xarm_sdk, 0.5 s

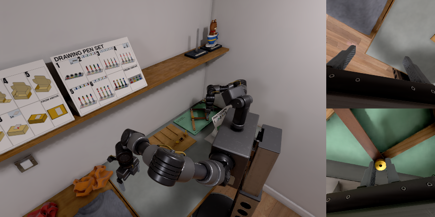R 356 -570 65, 0 0 -100, 15 -99 0, 23. L 447 448 360, 0 0 -100, 0 -100 0, 110. Base. Camera 7 826 1201, 42 -69 -59, -87 -49 -4
right.set_servo_cartesian([356.3, -569.9, 64.9, -179.8, 0.0, 8.8])
right.set_gripper_position(181)
left.set_servo_cartesian([446.7, 448.1, 360.4, -180.0, 0.0, 0.0])
left.set_gripper_position(850)
base.move(0.0, 0.0, 0.0)

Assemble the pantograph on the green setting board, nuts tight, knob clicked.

right.set_servo_cartesian([356.2, -569.9, 65.3, -179.8, 0.0, 7.6])
right.set_gripper_position(158)
left.set_servo_cartesian([446.7, 448.4, 360.3, -180.0, 0.0, 0.0])
base.move(-0.1, 0.0, 0.0)
